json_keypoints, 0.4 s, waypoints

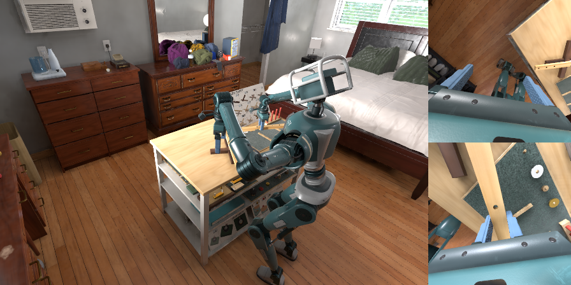R 416 -293 129, 0 -1 -100, 73 -69 0, 30. L 309 382 387, 0 0 -100, 39 -92 0, 110. Base. Camera -181 1126 978, 48 -68 -55, -81 -59 3
{"right": {"points": [416.3, -292.1, 249.2, 397.8, -275.9, 129.1, 433.8, -310.1, 129.2]}, "left": {"points": [309.6, 381.7, 507.1, 334.7, 321.7, 387.1, 284.1, 441.4, 387.1]}, "base": [0.0, 0.0, 0.000]}

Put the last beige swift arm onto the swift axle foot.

{"right": {"points": [469.8, -152.7, 274.2, 462.6, -145.8, 154.2, 476.7, -160.0, 154.2]}, "left": {"points": [309.5, 381.8, 507.0, 334.6, 321.7, 387.1, 284.0, 441.5, 386.9]}, "base": [0.0, 0.2, 0.000]}
